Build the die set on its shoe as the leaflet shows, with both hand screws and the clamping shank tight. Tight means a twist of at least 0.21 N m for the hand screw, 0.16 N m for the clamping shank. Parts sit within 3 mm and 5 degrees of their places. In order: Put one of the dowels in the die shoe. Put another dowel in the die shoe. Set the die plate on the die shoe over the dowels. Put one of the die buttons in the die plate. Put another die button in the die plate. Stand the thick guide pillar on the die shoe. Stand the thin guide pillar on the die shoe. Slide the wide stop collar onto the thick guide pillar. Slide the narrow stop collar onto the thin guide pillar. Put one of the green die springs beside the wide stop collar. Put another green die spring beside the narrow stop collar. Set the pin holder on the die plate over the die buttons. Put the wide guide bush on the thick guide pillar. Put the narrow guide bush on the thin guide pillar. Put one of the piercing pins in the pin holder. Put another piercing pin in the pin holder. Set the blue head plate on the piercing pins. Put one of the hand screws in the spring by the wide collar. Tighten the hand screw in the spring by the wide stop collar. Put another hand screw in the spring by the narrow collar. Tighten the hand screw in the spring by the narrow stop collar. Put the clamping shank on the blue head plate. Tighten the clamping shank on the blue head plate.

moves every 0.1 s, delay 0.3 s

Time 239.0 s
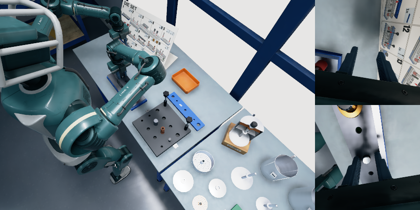C562 R447716409500600500581500559029e492634355 L441716469500600500580500559040e368644460

R531480459
R537487451
R539494449e528492443
R539501448e525497440
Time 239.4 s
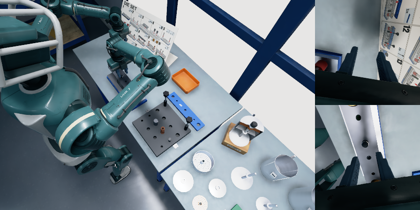C562 R451705403500600500581500559034e496628348 L441716469500600500580500559040e368644460

R540504447e521503437
R540507447e516507435
R540510447
R539512448
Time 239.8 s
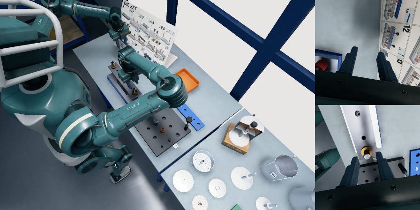C562 R468702382500600501580500559034e509624323 L441716469500600500580500559040e368644460

R539514448499500499500
R539516449
R538518450
R538521450
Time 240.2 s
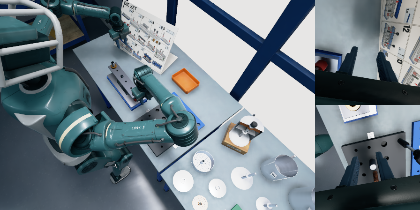C562 R486706357499600501580500559034e514632286 L441716469500600500580500559040e368644460

R537523451
R534524455
R529524462500499499500
R520521474
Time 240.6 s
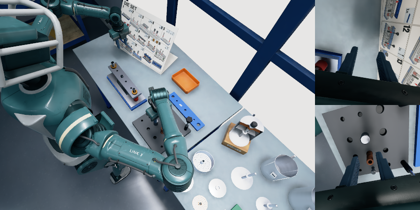C562 R500713339499600501580500559034e509641266 L441716469500600500580500559040e368644460

R511515486
R505508494
hold
hold
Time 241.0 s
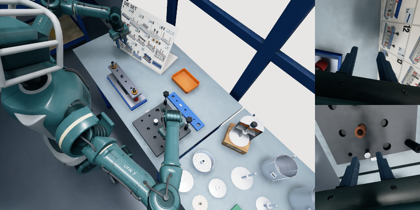C562 R512722323500600501580500560034e500650250 L441716469500600500580500559040e368644460

hold
R498507500
R496513500
R497516500
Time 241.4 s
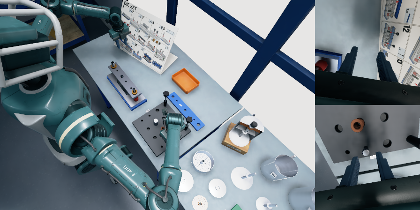C562 R513724321500600501580500560034e499651250 L441716469500600500580500559040e368644460

R499514501
R500511501
R500507500
hold
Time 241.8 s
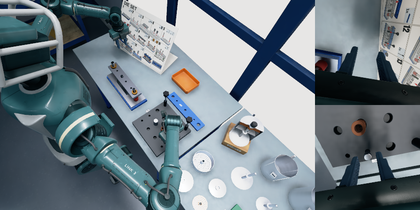C562 R512730321500600500580500560034e500651251 L441716469500600500580500559040e368644460

hold
R500500500500500500466
hold
hold
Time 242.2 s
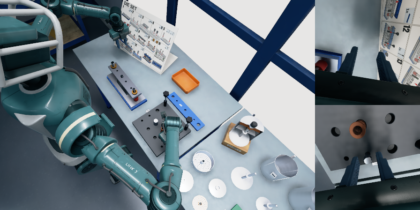C562 R512732321500600500580500560034e501651252 L441716469500600500580500559040e368644460

hold
hold
hold
hold
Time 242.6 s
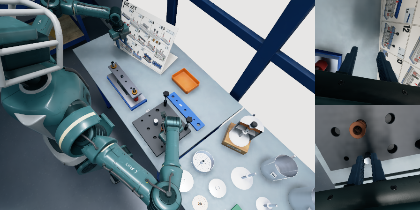C562 R512732321500600500580500560014e501651252 L441716469500600500580500559040e368644460

hold
R500492500
R500483500
R499468501
R496456504
R489451515
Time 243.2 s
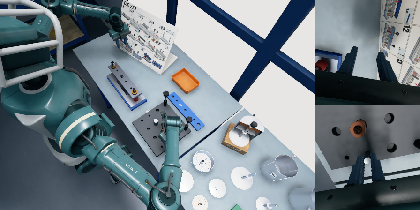C562 R512730321500600500580500560014e501651251 L441716469500600500580500559040e368644460

R480452526
R472458537 L500500501
R467466543
R465473547
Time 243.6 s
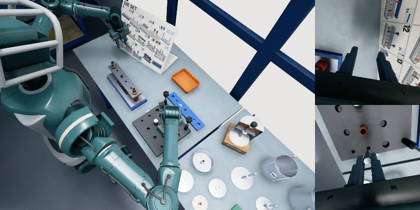C562 R508709327500600501580499560014e502648253 L441716469500600500580500559040e368644460

R464478549
R462483551
R461486552500500501500e509473570
R462489552e502475569
